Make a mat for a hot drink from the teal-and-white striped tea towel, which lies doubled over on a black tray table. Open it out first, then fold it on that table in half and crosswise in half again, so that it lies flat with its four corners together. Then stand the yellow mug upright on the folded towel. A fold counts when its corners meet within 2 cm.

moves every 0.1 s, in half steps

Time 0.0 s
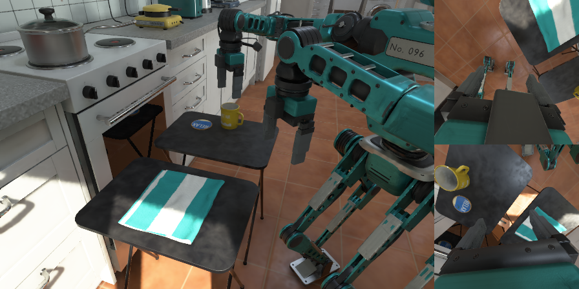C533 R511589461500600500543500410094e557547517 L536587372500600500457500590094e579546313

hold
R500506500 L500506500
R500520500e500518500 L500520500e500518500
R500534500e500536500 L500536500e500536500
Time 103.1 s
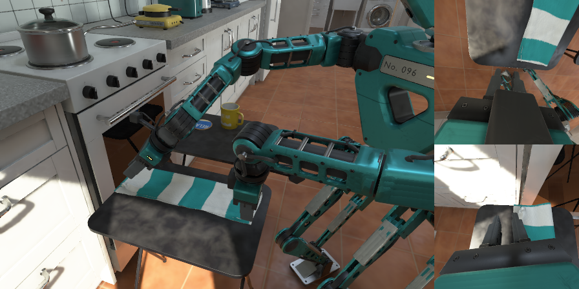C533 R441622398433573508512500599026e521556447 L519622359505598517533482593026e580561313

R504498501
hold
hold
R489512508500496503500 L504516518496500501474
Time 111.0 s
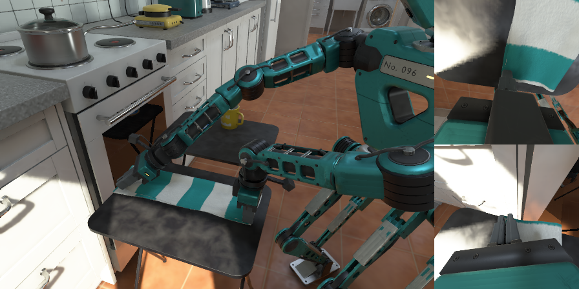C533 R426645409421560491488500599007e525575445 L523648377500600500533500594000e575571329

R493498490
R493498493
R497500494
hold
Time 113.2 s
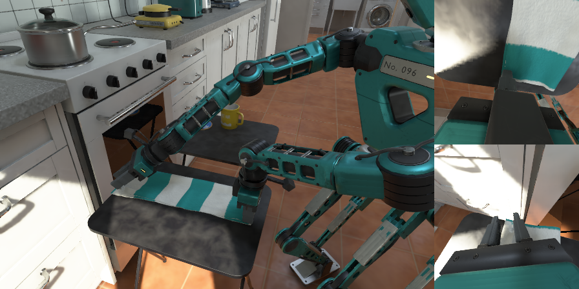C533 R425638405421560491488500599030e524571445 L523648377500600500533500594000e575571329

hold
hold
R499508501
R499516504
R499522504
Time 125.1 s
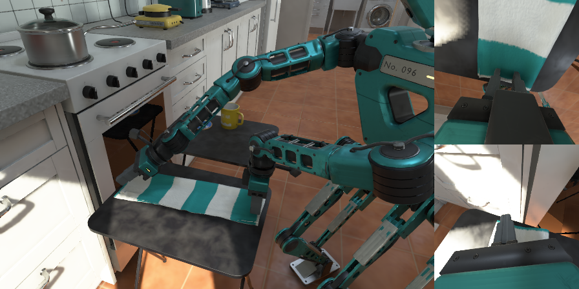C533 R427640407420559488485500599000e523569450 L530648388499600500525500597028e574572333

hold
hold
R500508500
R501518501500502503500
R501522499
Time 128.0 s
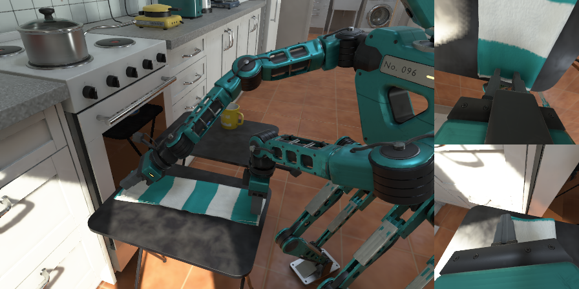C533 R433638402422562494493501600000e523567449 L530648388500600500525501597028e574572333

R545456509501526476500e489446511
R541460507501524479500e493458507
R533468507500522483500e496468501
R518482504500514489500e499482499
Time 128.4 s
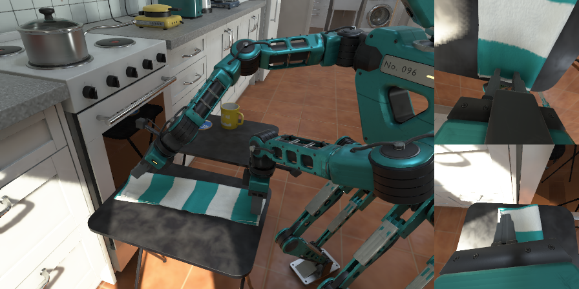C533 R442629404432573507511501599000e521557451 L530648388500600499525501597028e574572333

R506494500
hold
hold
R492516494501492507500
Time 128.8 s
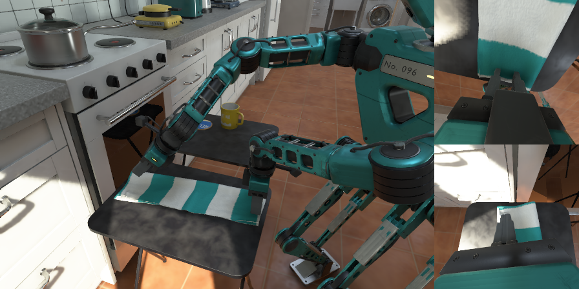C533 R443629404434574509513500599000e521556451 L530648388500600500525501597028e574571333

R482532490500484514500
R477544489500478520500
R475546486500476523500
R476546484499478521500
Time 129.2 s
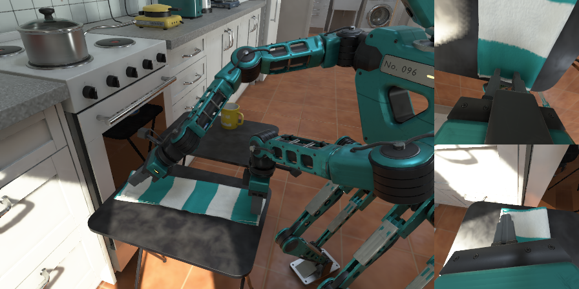C533 R438637401423564498498501600000e522564449 L530648388500600499525501597028e574571333

R479542487500480517500
R483534494500488511500
R487522499
R483512503
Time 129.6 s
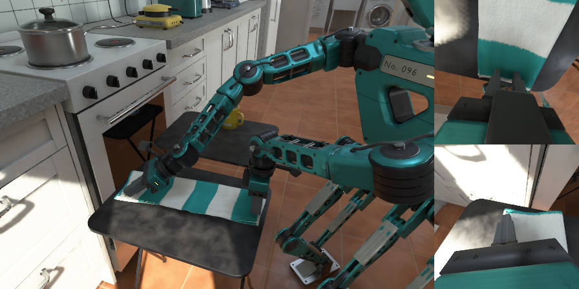C533 R434645400419558491489500599000e524572445 L530648388500600499525501597028e574571333

R479506504
R477504506
R476500504
R475502506
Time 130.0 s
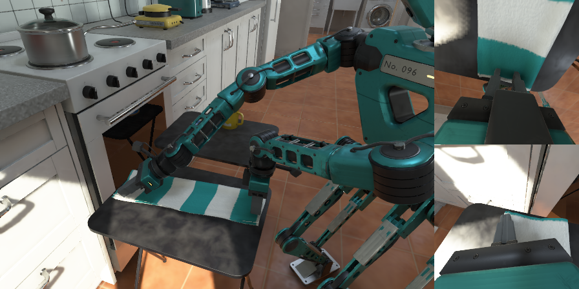C533 R430645401419557491489500599000e526575440 L530648388500600499525501597028e574571333

R476502504
R486500503
R493498501
R497490500
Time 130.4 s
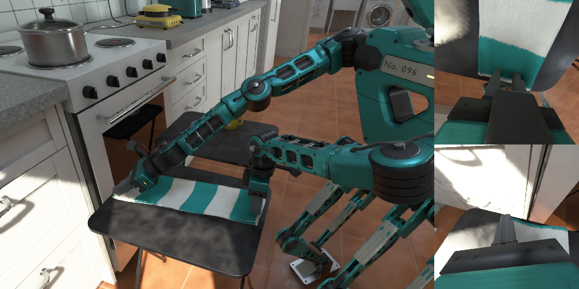C533 R425645402419558491489500599000e529580434 L530648388500600499525501597028e574571333

R504478501501502499500
R518466507500510492500
R537460506499520484500
R549456507500524480500
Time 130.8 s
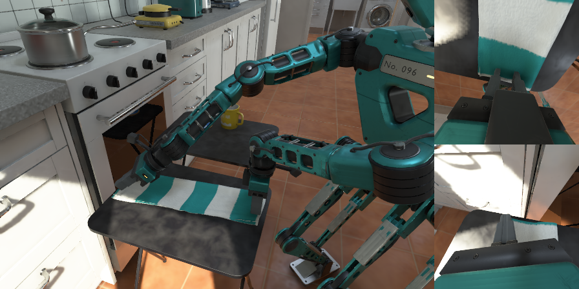C533 R430639402422562497497501600000e524569443 L530648388500600499525501597028e574571333

R554456509500526477500
R549460507499526479500
R542468506499520482500
R525482503500512489500
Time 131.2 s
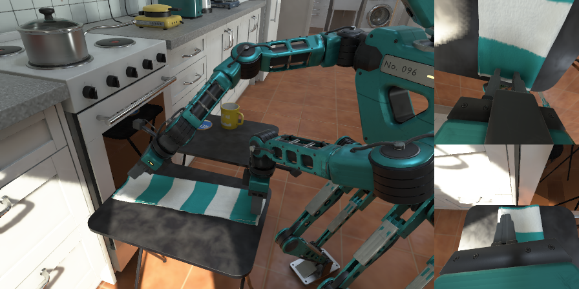C533 R440630404432573509514501599000e521559449 L530648388500600500525501597028e574571333

hold
R501502499
hold
R503500500500500500531 L500500500
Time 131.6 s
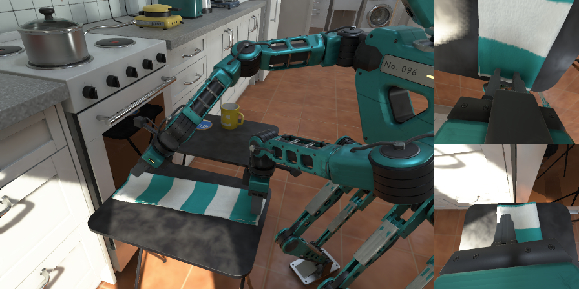C533 R441629404434574511516500599000e521558449 L530648388500600499525501597028e574571333

R511500500497506497500 L500494500
R523496500492512494500 L499484499
R538494499489520491500 L500470497
R551494497484526490500 L499460493
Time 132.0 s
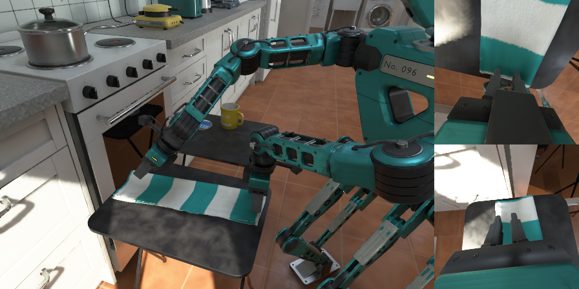C533 R445629404437577512523504597021e521557451 L530646388500600499525501597028e574570332

R557494495482528487500 L499450479
R559492497482530487500 L499444465
R561492496482530487500 L497440449e509460452
R559492495482530487500 L497438438e514456443
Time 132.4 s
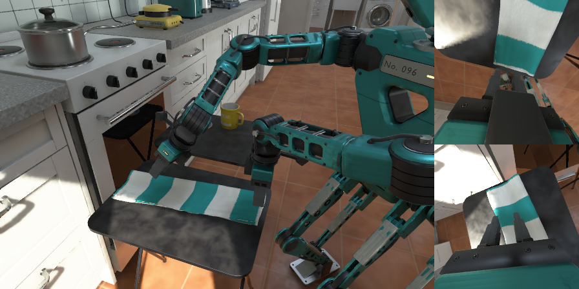C533 R460627403448584514547515587031e521554456 L530633380499600500525501597028e575563324

R559492495482530487500 L497440429
R559492495482530487500 L497444421500502500500
R559494495482530487500 L499450414500504500500
R559496495482530487500 L499456408500506500500
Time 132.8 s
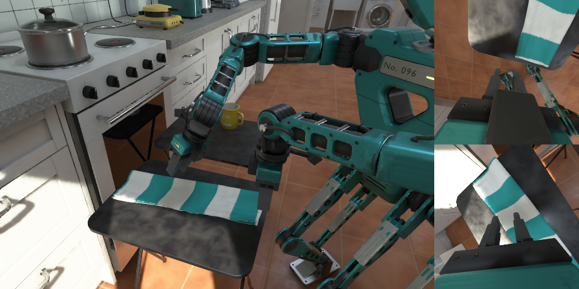C533 R473625402459591512567521571031e521554461 L529620363499600500526500596028e580555310

R561498493483530486500e501496513 L500460407499506499500
R561500490484530487500 L502460405499506499500
R562506486487532490500 L500460407500506500500
R562514486490534490500 L500464412500504500500
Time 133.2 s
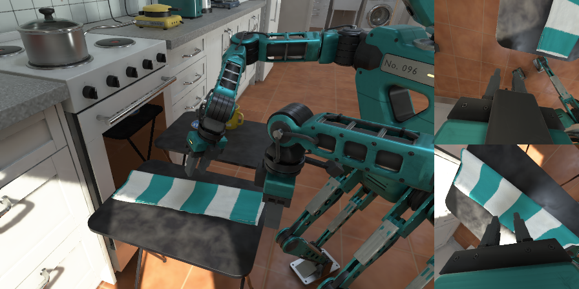C533 R485624400469595509582522553031e522554464 L530612344499600500531500595028e589550299

R562514483490534487500 L499472431499504499500
R562514483490534487500 L499480450
R564514485490534490500 L500490475
R562514483490534490500
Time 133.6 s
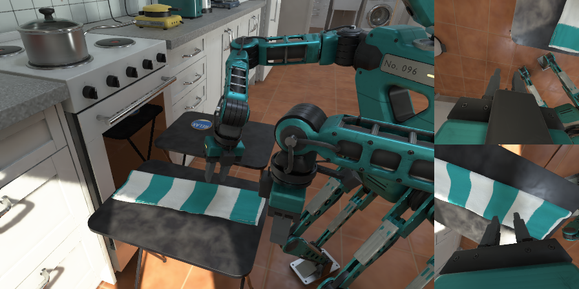C533 R501628396480598508595517525031e522558463 L529606330500600500533500594028e594548294

R562514483490534490500e500510494 L500500500
R564514482492534489500e500510494 Le501494501
R561512482490532490500e501516496
R561516482490532490500e503520497
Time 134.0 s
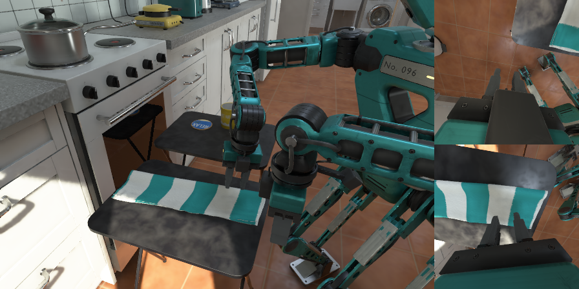C533 R513631393489599505599511501031e522561462 L529606330500600500533501594028e594548294

R557522483492530489500e503520494
R551526483493528490500
R545532486496524493500
R538534487497520494500
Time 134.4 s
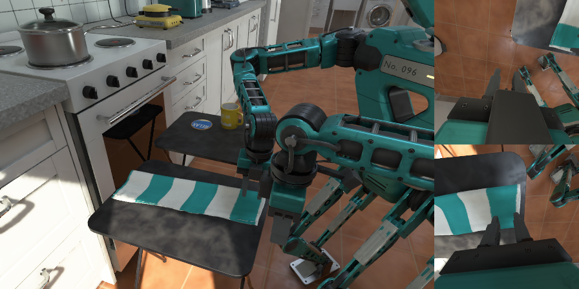C533 R527637389497600501597503476031e523566460 L529606330500600500533501594028e593548294

R530530490499514496500
R521520493499510496500
R510510496
hold
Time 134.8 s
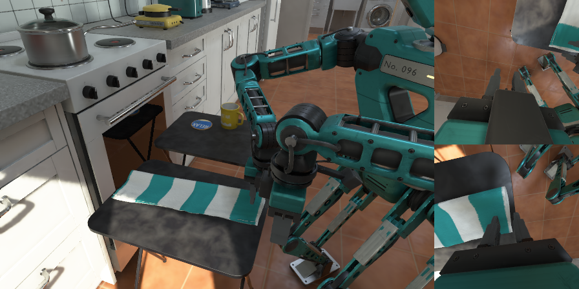C533 R532641387500600500595500468031e523569458 L529606330500600500533500594028e593548294

R500500500
hold
hold
R500506500
R500514500
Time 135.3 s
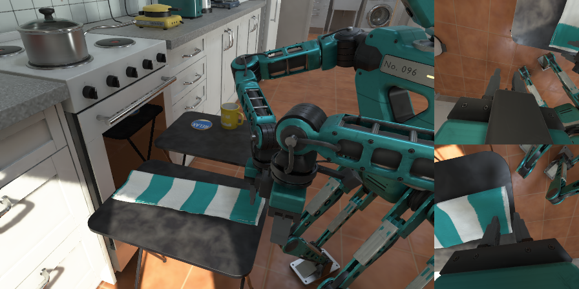C533 R532642387500600500595500468031e523570458 L529606330500600500533500594028e593548294

R500522500
R500526500
R500524500
R500518500
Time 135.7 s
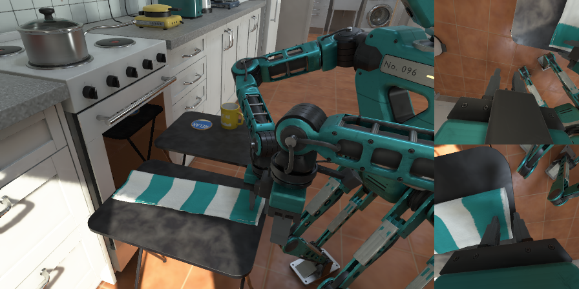C533 R532648387500600500595500468031e524572458 L529606330500600500533500594028e593548294

R500512500
R500508500
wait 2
R501506501500500500469
hold
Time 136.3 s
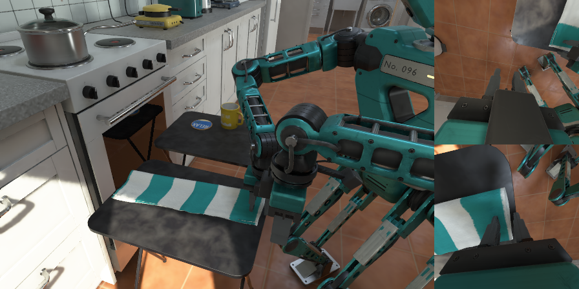C533 R531648387499600500595500468031e524573457 L529606330500600500533501594028e593548294

hold
hold
hold
hold
hold
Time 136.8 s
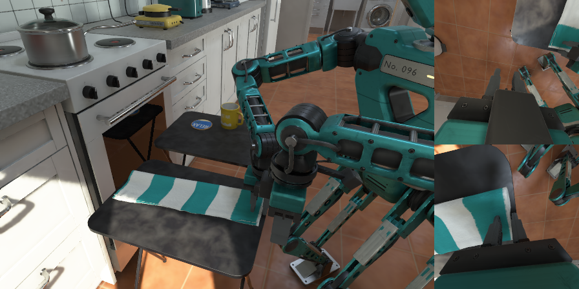C533 R531648387499600500595501468019e524573457 L529606330500600500533501594028e593548294

R501506501
hold
hold
hold
hold
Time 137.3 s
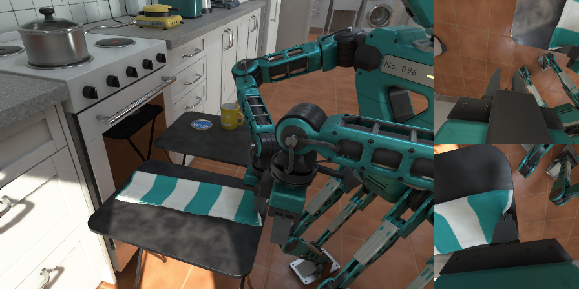C533 R531648387499600500595500468003e524573457 L529606330500600500533501594028e593548294

R504496501
R506482500
R508462497
R516448496
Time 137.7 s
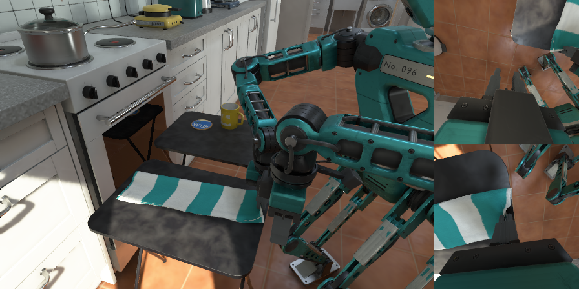C533 R533642386500600500595500468003e524571458 L529606330500600500533500594028e593548294

R521436496501498499500e490466496
R524428493501496499500
R527424493
R527422493500498500500
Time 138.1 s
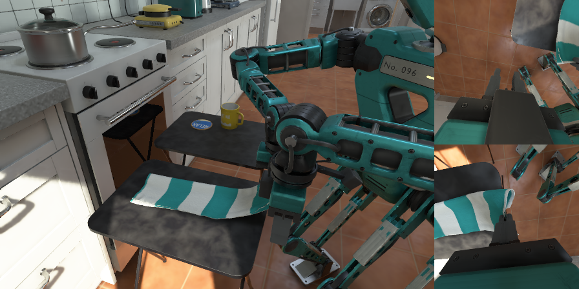C533 R539626385500600500595500470003e522564457 L529606330500600500533500594028e593548294

R527428493500496500500
R528434492
R528440492 L500500500
R528444492500498500500
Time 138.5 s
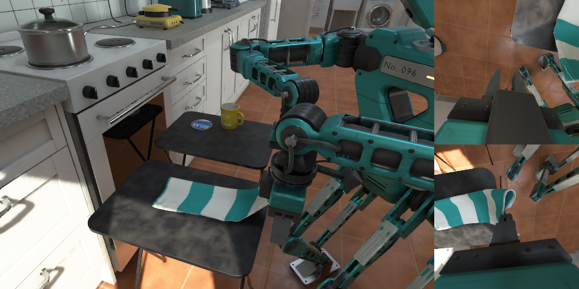C533 R545612384500600500596500472003e521558454 L529606330500600500533500594028e593548294

R527448493
R527452493e499470482
R520462494
R514474497501498499500
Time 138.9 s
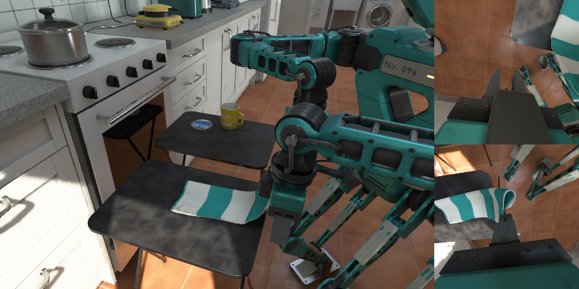C533 R550602382500600500596500473003e521552450 L529606330500600500533500594028e593547295

R507488499
hold
R500500500
hold
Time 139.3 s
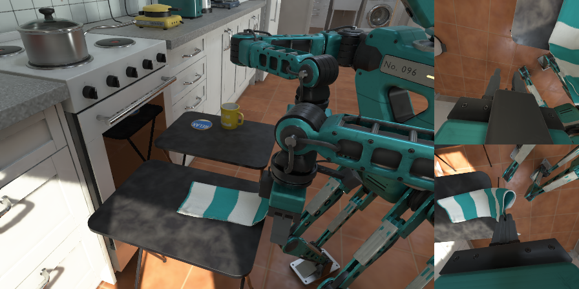C533 R551601382500600500596500473003e521551449 L529606330500600500533500594028e593548295

hold
hold
hold
hold
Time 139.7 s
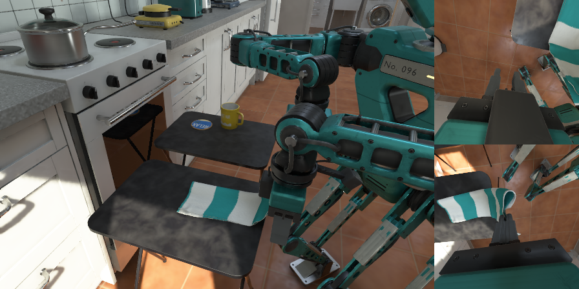C533 R551601382500600500596500473003e521551449 L529606330500600500533500594028e593548294

hold
hold
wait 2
R487498501497500494500
R470496504496500487500
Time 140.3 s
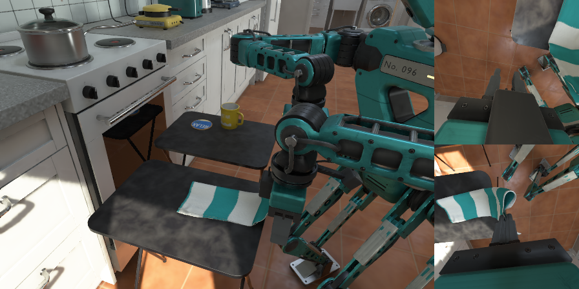C533 R549601382503600499596497473003e521551451 L529606330500600500533500594028e593548294

R453496510493500479500
R441496511492500472500
R433494513492500469500
R433498513492500469500
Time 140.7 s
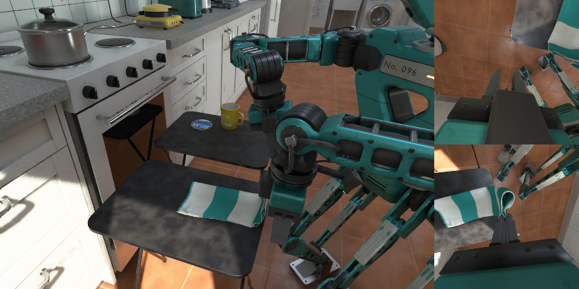C533 R535600385525597493593474474003e521555461 L529606330500600500533500594028e594548294

R439504513490500470500
R442510513490500470500
R445516513492500469500
R445518513492500469500
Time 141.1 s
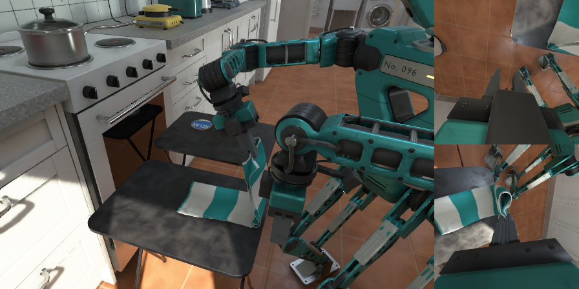C533 R524602387545589487585454476003e522560464 L529606330500600500533501594028e593548294

R448518513492500472500
R452516511493500473500
R460514508494500477500
R472510506496500484500
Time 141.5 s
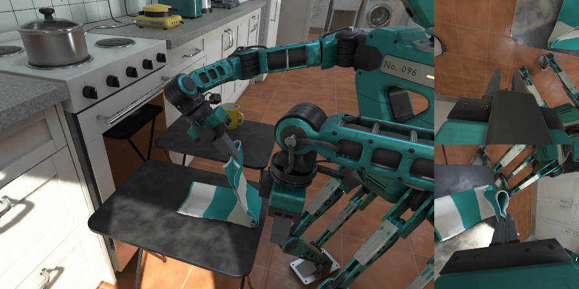C533 R512605390563575482573434480003e522564459 L529606330500600500533501594028e593548294

R486504503
hold
R500500500500500500500
hold
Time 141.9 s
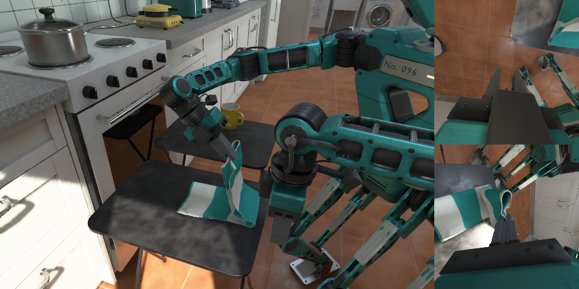C533 R511606390564574482572433480003e522565457 L529606330500600500533501594028e593548294

hold
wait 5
R492500503500500497500
R482500504
R473504507499500496500
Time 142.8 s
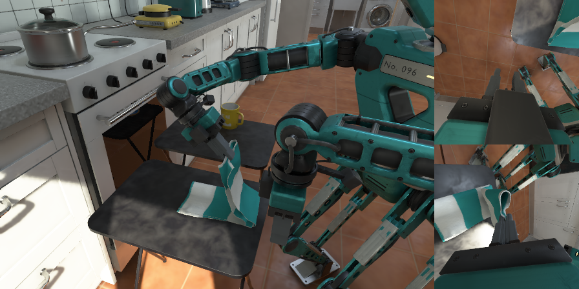C533 R509606391565574482571432480003e522565456 L529606330500600500533500594028e593548294

R469506508
R472508506499500499500
R479508504
R489506503
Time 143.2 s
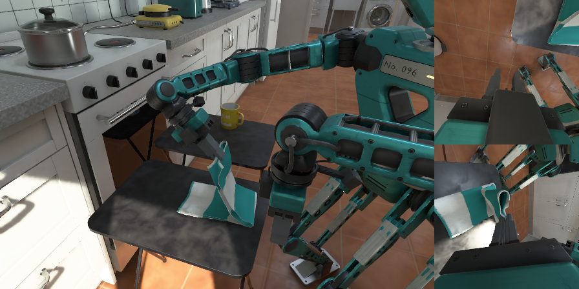C533 R503607392567572481570431481003e522564451 L529606330500600500533501594028e593548294

R497502500501500499500
hold
hold
hold
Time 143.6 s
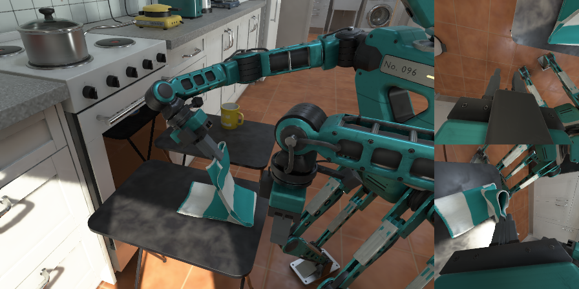C533 R503608392567572482569431481003e522564450 L529606330500600500533501594028e593548294

hold
R500500500499500499500
hold
hold
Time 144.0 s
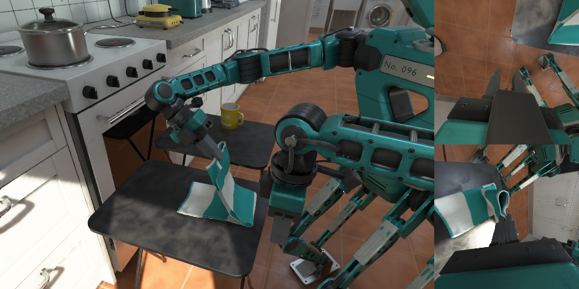C533 R503608392567572481569430481003e522565450 L529606330500600500533500594028e593548294

hold
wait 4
R494510503500500503500
R486524506501500507500
R477538506504500510500
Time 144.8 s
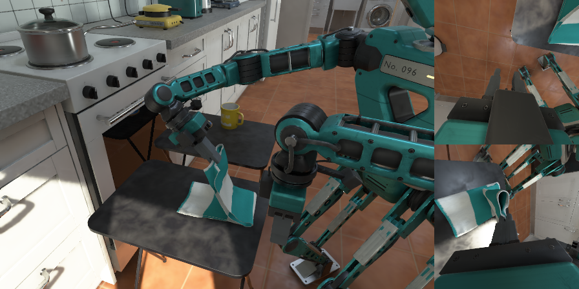C533 R501611393565574482572433480003e522565449 L529606330500600500533501594028e593548294

R472546506504502513500
R469552508504502516500
R467552510506500517500
R470548507506500514500
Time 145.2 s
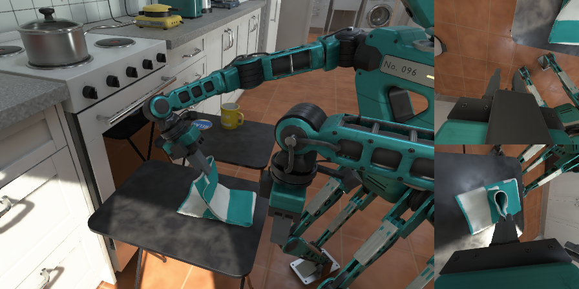C533 R494622395556582485578442478003e523567445 L529606330500600500533501594028e593548294

R473544507504502516500
R473544507504500516500
R473542507504500516500
R476540504504500516500
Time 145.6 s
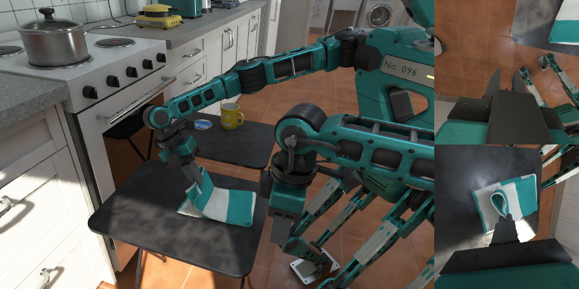C533 R488632396546588487584452476003e524569441 L529606330500600500533500594028e593548294

R476538507506502514500
R480530506504502510500
R489520503503500508500
R493510501
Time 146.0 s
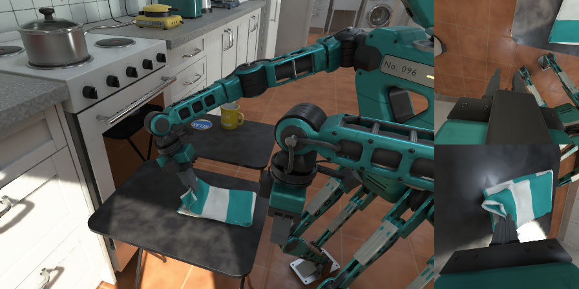C533 R485638397540591489587459474003e525571439 L529606330500600500533501594028e593548295

R496504501
hold
hold
R497504500500500503500
R493510501501502504500
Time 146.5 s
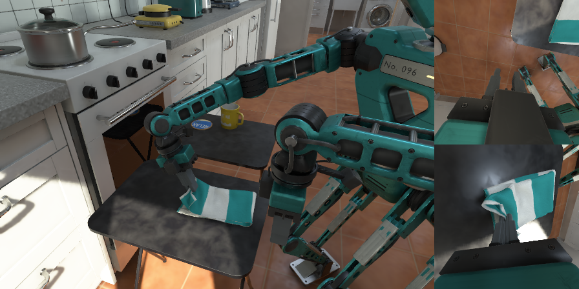C533 R484638397539592489588460474003e525571438 L529606330500600500533500594028e593548294

R489516503503502506500
R487520504503500508500
R487524504503500508500
R490524504503502508500
